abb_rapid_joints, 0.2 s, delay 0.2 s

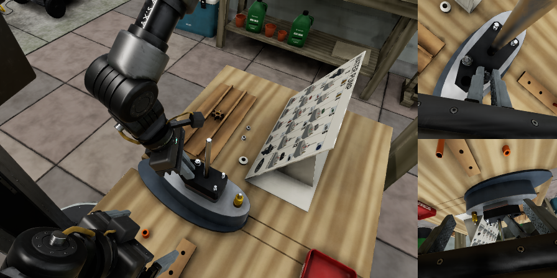R joints 60 22 -59 116 -81 -25 94, 466 -7 992, 17 56 -81, -96 29 0, 110. L joints 104 8 -132 126 -66 -30 43, 473 173 947, 42 13 -90, 31 -95 1, 12. Torso joints 805. Base. Camera 602 -128 1468, -18 61 -77, 94 34 5
T_ROB_R: MoveAbsJ [59.6,21.8,-59.1,116.2,-80.9,-24.6,94.0], vmax, fine, tool0;
T_ROB_R: g_MoveTo 109.6;
T_ROB_L: MoveAbsJ [104.2,7.6,-131.9,125.8,-66.3,-30.0,43.1], vmax, fine, tool0;
T_ROB_L: g_MoveTo 12.1;
Set_torso [804.8];
Set_base [0.0,0.0,0.0];

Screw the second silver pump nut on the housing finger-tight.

T_ROB_L: MoveAbsJ [101.1,17.5,-127.9,128.4,-62.6,-37.1,15.4], vmax, fine, tool0;
T_ROB_L: g_MoveTo 0.1;
